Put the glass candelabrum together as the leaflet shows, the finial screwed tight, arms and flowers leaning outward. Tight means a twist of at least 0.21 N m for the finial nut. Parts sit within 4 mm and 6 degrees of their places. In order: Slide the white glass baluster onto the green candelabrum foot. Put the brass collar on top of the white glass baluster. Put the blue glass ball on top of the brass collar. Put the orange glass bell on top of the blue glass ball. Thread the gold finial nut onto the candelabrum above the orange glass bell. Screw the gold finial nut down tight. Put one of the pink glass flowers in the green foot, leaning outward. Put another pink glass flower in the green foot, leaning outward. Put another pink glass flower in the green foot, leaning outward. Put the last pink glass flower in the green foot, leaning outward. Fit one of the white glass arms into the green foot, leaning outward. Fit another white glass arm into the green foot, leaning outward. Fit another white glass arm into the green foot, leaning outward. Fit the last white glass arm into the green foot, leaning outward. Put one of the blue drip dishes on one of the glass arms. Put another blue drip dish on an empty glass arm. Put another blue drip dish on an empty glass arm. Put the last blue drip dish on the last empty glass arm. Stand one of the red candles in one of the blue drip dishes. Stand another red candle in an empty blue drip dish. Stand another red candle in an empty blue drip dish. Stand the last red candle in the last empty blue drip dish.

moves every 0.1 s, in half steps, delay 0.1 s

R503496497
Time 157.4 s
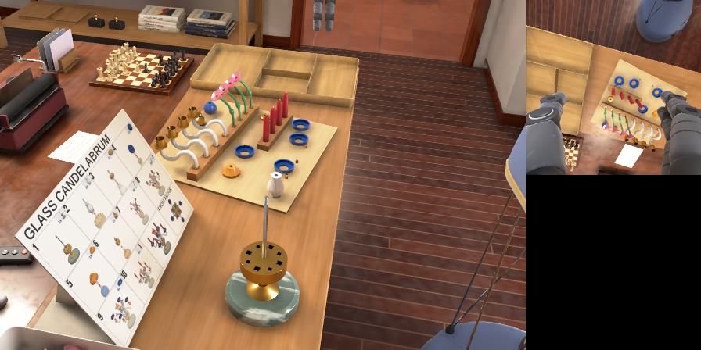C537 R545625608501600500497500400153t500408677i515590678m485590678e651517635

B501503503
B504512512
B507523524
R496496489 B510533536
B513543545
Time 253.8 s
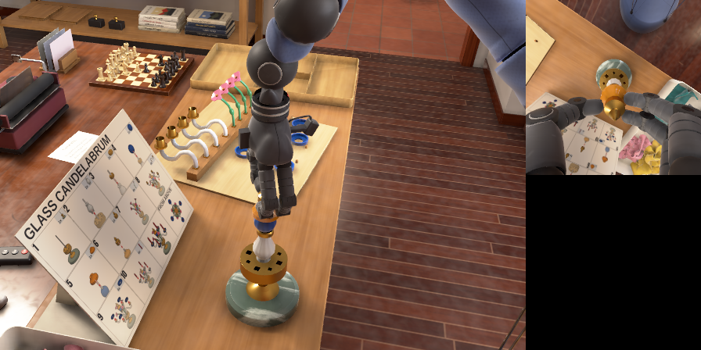C537 R508651434500600500536501407028t500474658i515525660m485524660e559533526

R503496499500408500500
R501496498502406501500
R502496496502406501500e503494495
R503498497500408500500
R503498499500408500500
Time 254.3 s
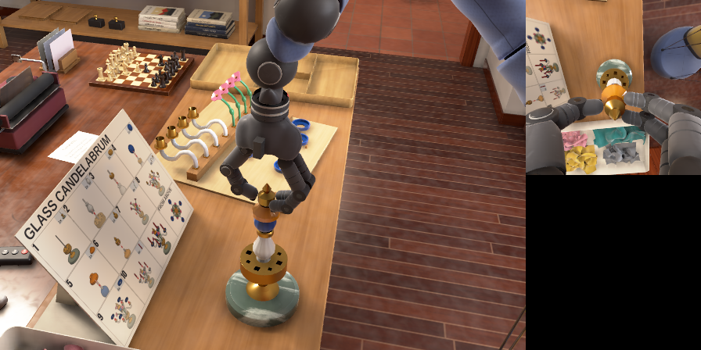C537 R508650434500600500595500470029t500474658i515525660m485524660e561529525

R503496497501408503500
R504496495501408503500
R503496497500408500500e502494496
R503496499500408500500
R503498499500408500500
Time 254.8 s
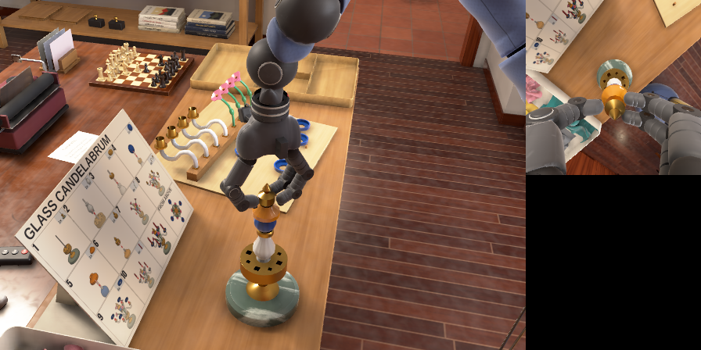C537 R508650433500600500583500556029t500474658i515525660m485524660e563525522

R505498498502408501500
R505496498501408503500
R505496498499406502500e505494498
R503496499500406500500
R503496499500408500500
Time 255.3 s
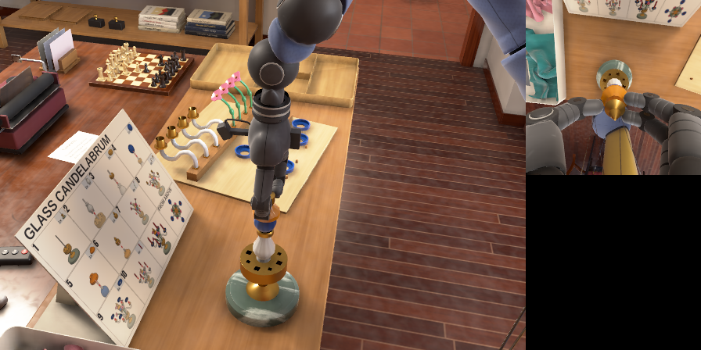C537 R508650433500600500507500600029t500474658i515525660m485524660e565521520

R504496500500408500500
R504496500502408501500e504490491
R504496500502408501500
R504498500500408500500
R504498500500408500500
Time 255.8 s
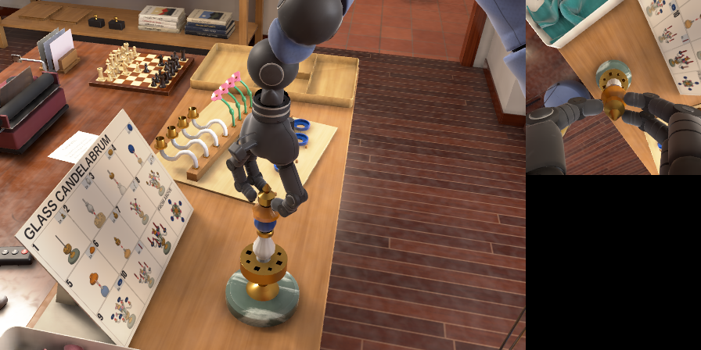C537 R509650434500600500427500568029t500474658i515525660m485524660e567516516

R502496501500432500500
R503496499499472502500
hold
R503498499500500500500
hold
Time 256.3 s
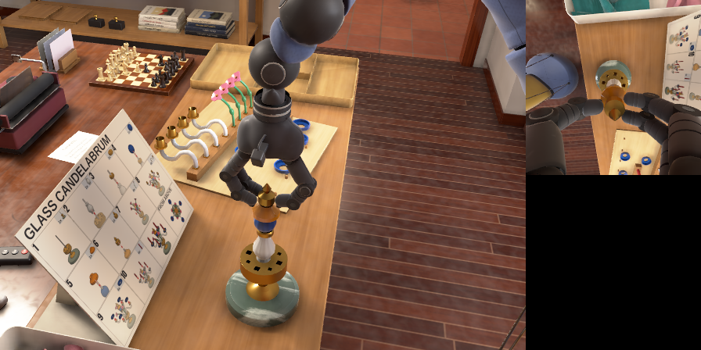C537 R509650434500600500406500534029t500474658i515525660m485524660e569513514

R503496499t500501500i500499500m500499500
Rt500505500i500495500m500495500e492512507
Rt500505500e487520514
R503498499500502500500t500504500i500495500m500495500e485524517
Rt500498500i500495500m500500499e485524517
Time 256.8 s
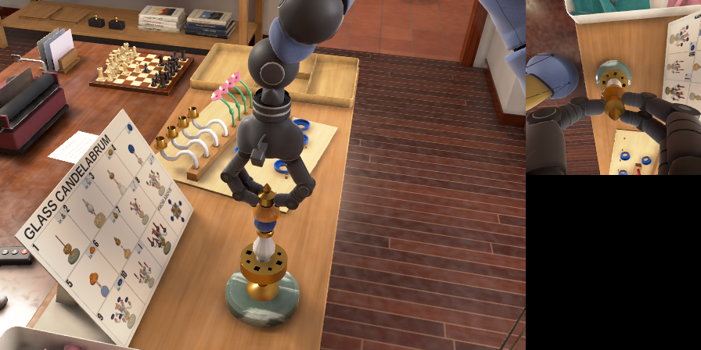C537 R509650434500600500406500534022t500477659i515521660m485521660e568515515

R503498499500526500500t500500499i500498499m500499499
R503498497500566500500t500504497i500497498m500496498e484524515
R503498497500588500500t500508496i500496497m500494498
R501498498500592500500t500508496i500495497m500493497
R503496499500592500500t500507497
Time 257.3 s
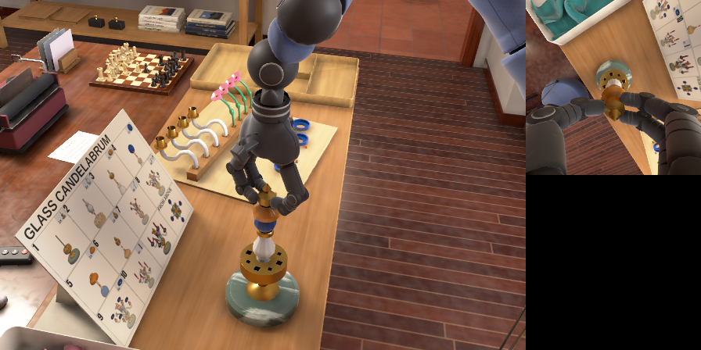C537 R508651434500600500435500576020t500477658i515519660m485519659e565520519

R503496499500590500500t500508497i500494498m500493498
R501496498500588500500e496508505
R503496499500588500500
R503496499500590500500
R503496499499592502500
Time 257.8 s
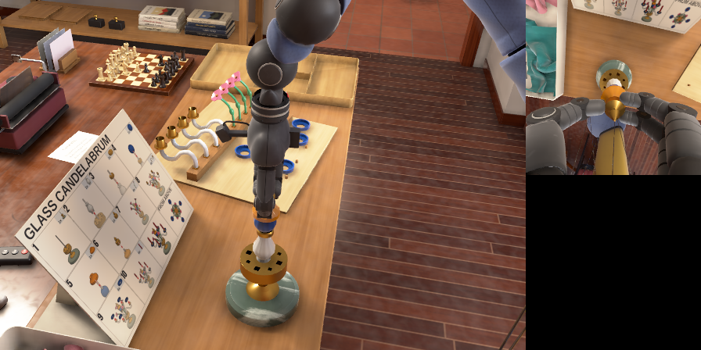C537 R508650433500600500517500599019t500478658i515518660m485519660e564523520

R503496499499592502500
R503498499498592499500
R503498499498592499500
R503496499500592500500e488522512
R503496499500594500500
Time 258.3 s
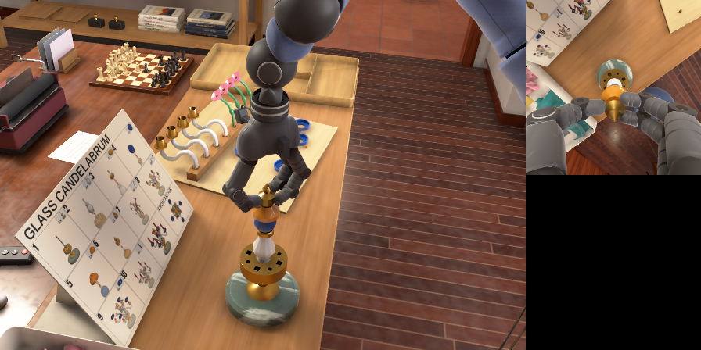C537 R508650434500600499587500549019t500478658i515518660m485519660e562527524

R503498499500592500500
R503496499500592500500
R503496499500592500500
R503498499500592500500e488522512
R503498499500594500500
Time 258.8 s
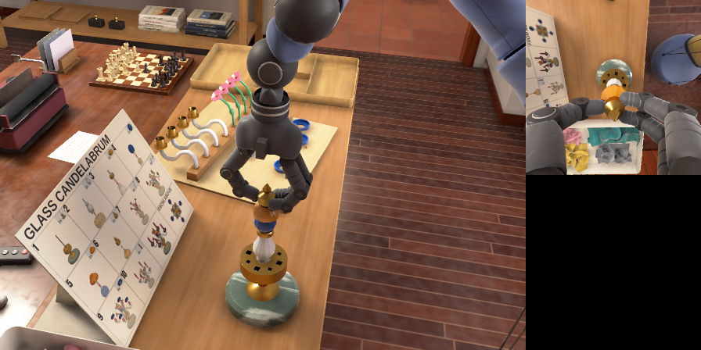C537 R508651434500600500593500462019t500478658i515518660m485519660e560530526

R503496499500594500500
R503496499500592500500m500492496
R503498499500592500500
R503498499500592500500e491522511
R503496499500592500500
